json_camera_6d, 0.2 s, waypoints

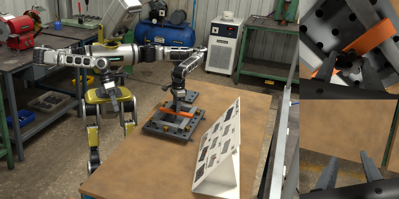R -149 40 1447, 27 96 7, 13 3 -99, 42. L 146 46 1769, -4 90 44, -26 -44 86, 45. Base. Camera 915, 4 -90 -44
{"right": {"position": [-0.149, 0.040, 1.447], "rotation": [0.954, -0.278, 0.115, 0.129, 0.032, -0.991], "gripper": 0.042}, "left": {"position": [0.146, 0.046, 1.769], "rotation": [-0.965, 0.076, -0.249, -0.257, -0.435, 0.863], "gripper": 0.045}, "base": [0.000, 0.000, 0.000]}

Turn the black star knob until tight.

{"right": {"position": [-0.149, 0.040, 1.447], "rotation": [0.954, -0.278, 0.115, 0.129, 0.032, -0.991], "gripper": 0.042}, "left": {"position": [0.146, 0.046, 1.769], "rotation": [-0.839, -0.272, 0.471, 0.542, -0.348, 0.765], "gripper": 0.033}, "base": [0.000, 0.000, 0.000]}
